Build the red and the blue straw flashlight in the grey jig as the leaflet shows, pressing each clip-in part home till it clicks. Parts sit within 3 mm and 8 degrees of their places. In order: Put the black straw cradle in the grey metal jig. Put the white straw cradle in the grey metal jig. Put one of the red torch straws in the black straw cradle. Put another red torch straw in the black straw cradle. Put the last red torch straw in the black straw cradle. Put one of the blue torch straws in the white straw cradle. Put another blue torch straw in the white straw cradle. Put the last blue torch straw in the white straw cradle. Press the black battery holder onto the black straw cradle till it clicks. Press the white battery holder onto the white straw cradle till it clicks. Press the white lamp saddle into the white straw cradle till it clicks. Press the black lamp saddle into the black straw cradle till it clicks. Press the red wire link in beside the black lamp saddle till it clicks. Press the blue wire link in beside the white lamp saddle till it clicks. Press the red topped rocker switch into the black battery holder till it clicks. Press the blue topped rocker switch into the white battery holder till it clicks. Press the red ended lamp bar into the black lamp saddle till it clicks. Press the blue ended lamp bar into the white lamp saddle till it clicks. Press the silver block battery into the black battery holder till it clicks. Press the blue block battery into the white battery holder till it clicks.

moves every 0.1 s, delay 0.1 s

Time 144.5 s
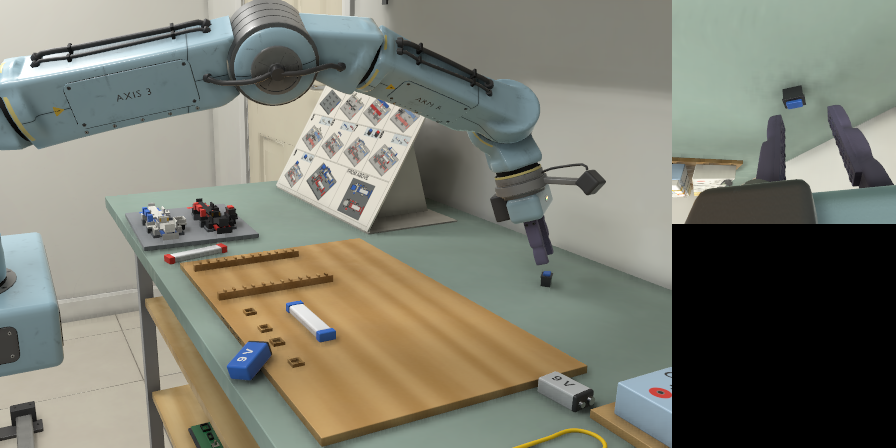C516 R572574469531594486541500591036e482504450

R500506498
R500507498500499500500
R500507499500499500500
R501507499
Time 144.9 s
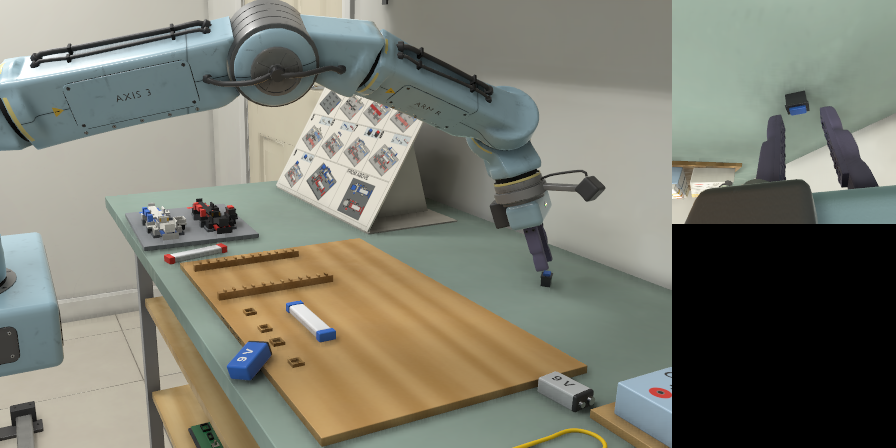C516 R572577468532594487540500592030e482505449

R502507499
R503506500
R503504501
R501503501
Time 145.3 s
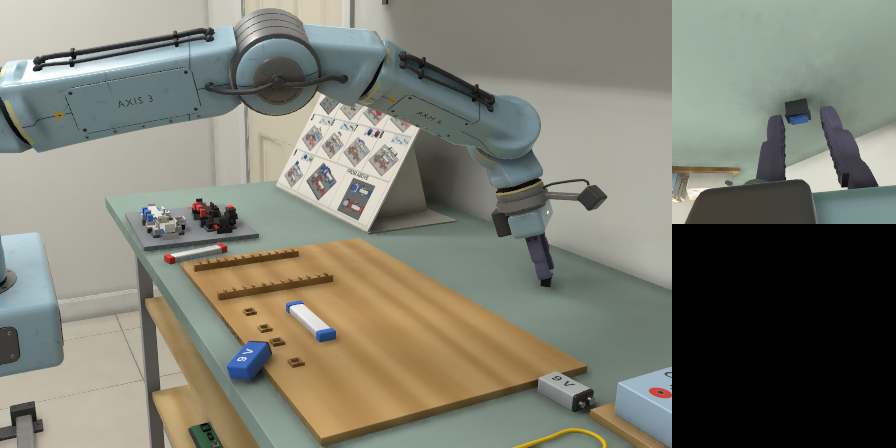C516 R573579468532594487540500592030e483508449

hold
hold
R500500500500500500470
hold
hold
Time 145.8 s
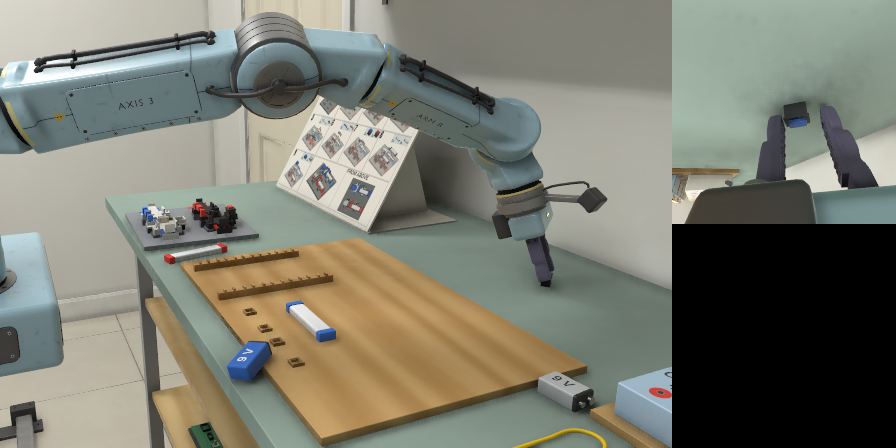C516 R573580468532594487540500592027e483508449

hold
hold
hold
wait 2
R500493500
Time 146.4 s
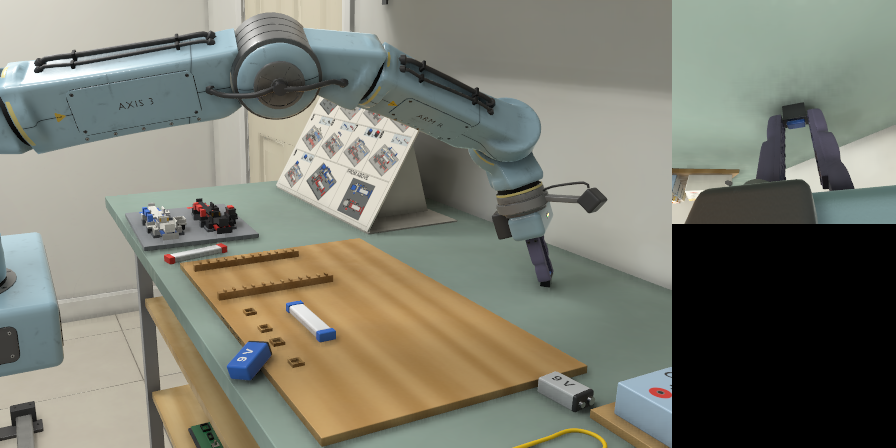C516 R573580468532594487540500592020e483508449

R499486500
R494477502500503500500
R487474506500507500500e493473500
R473474513500512500500e488461503
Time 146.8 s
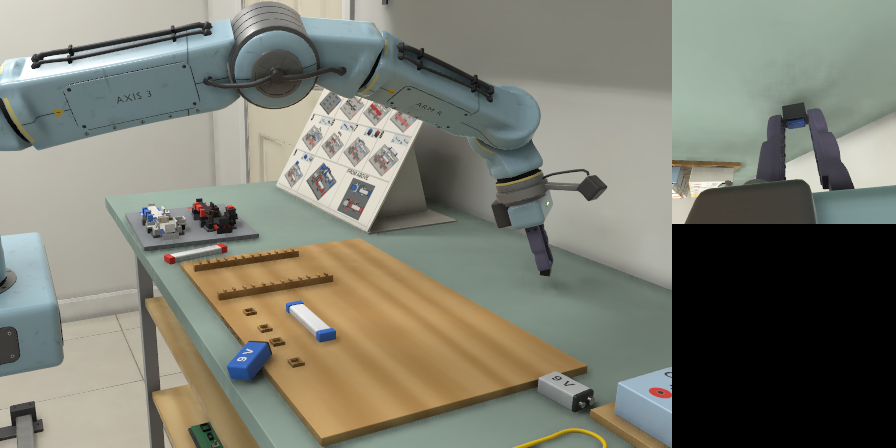C516 R572574469532594486541500591020e482503449

R459480518500516500500e483454507
R448486523500520500500
R441494525499524501500
R438498526499528501500
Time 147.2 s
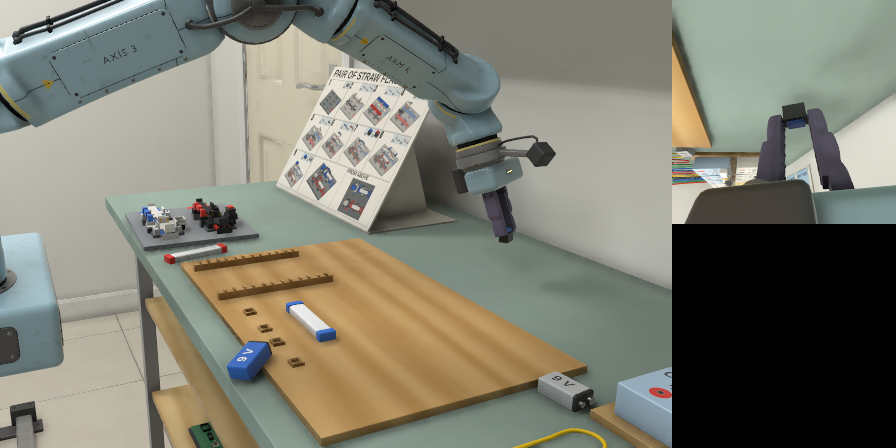C516 R556565476529594480561499579020e475485452

R436499526500530501500
R435499527500532501500
R436501527500533501500
R435502529500535501500
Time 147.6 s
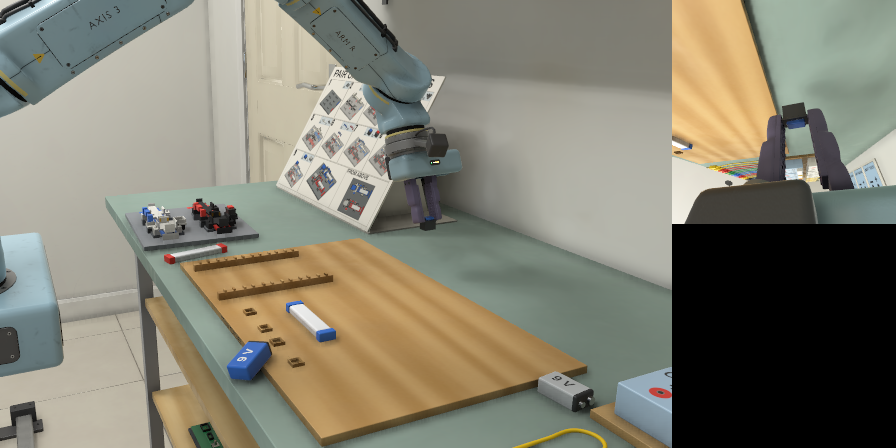C516 R525564488515594469591499541020e462470465

R436501528500535501500
R437501530500536501500
R439500531500536501500e484491517
R438500531500535501500e485491515
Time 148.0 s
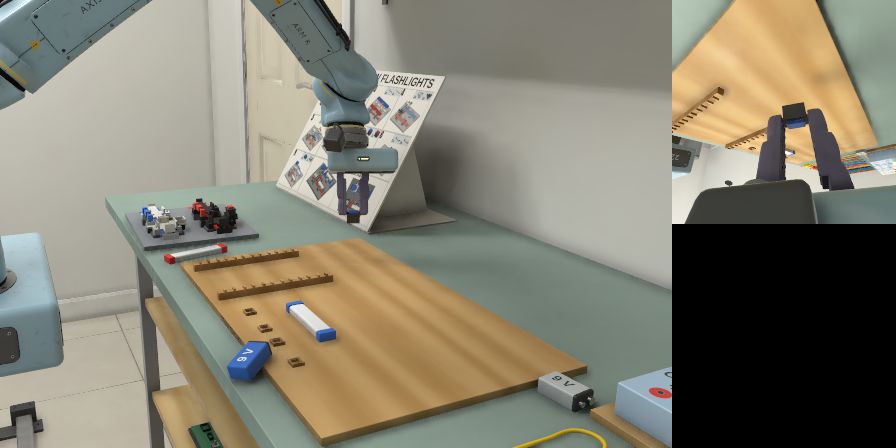C516 R498565500497594466599500490020e454464474

R438500531500534501500e483491514
R438501531500533500500e482491515
R438501531500532500500
R438500531500530501500
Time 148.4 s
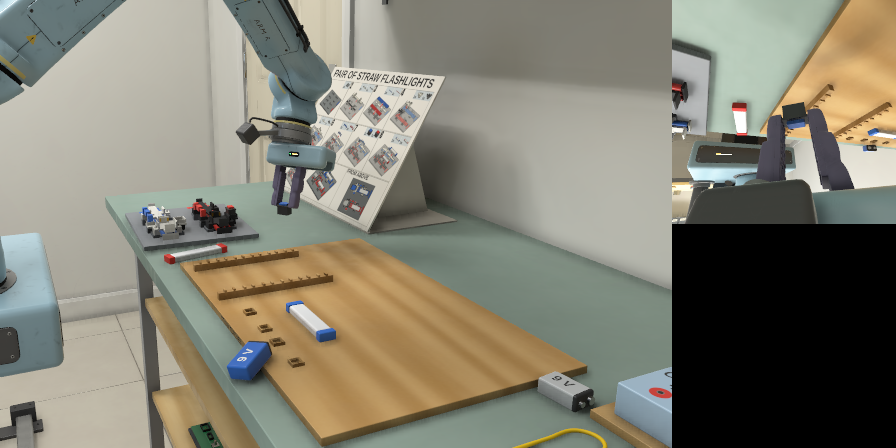C516 R472565513481594472582499443020e446460480

R437499532500528501500
R440501531500524501500
R447503528501519500500
R456506523501515500500
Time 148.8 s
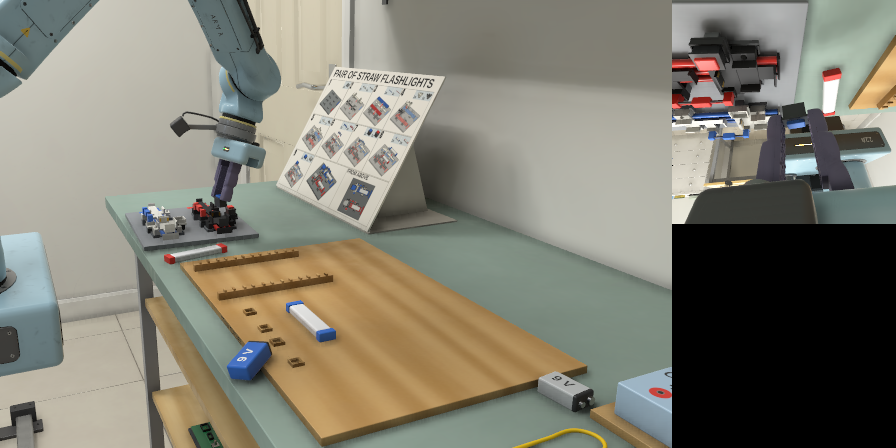C516 R449565524472594480558499418020e439457484

R465507518500511501500
R477510512500507501500
R489512506
R497509502501501500500
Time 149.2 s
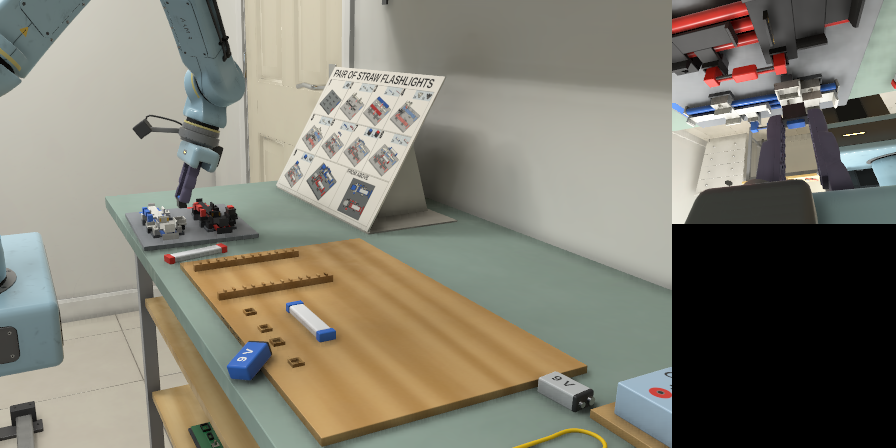C516 R433568532469594485543499410020e433457490

hold
hold
R500502499
R500505499499501500500
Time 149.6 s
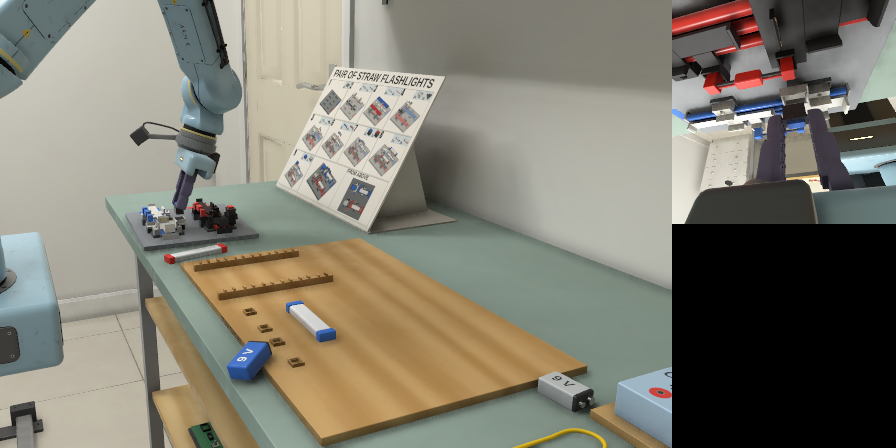C516 R432570533469594486542500409020e434458491

R500506499
R500505500
R500504500
R500504500
